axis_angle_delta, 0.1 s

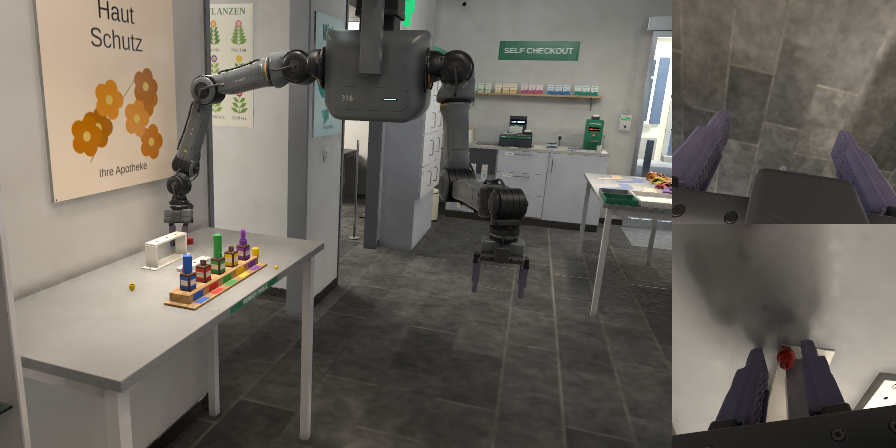R 91 -686 916, 20 7 -98, -31 95 0, 31. L 465 420 1026, 0 0 -100, 0 -100 0, 94. Base. Camera 1745 386 1473, -93 -27 -24, -29 96 3

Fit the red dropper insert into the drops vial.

right position: 0.2 0.1 -0.8; gripper: 2.6
base: 0.0 0.0 0.0
